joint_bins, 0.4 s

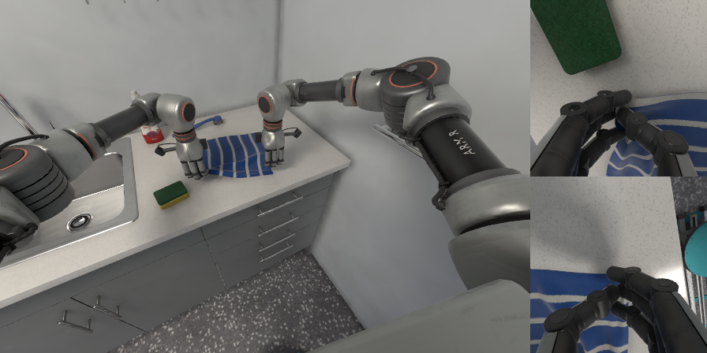R joints 101 24 -123 61 -66 70 32, 673 -200 183, 0 0 -100, -100 4 0, 0, tips 0 -7 142, 23 -3 144, 0 5 147, -23 -4 144. L joints 87 8 -93 45 -90 85 34, 686 61 185, 0 0 -100, 100 -4 0, 0, tips 0 7 145, 23 4 143, 0 -9 148, -23 4 144. Torso joints 725. Base. Camera 127 -22 683, 68 -19 -71, -27 -96 0

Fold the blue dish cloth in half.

129 128 129 129 129 130 128 1 128 128 128 128 129 128 128 129 128 128 129 128 129 130 128 131 128 129 130 0 128 128 128 128 128 128 128 128 128 128 128 128 128 128 128 128
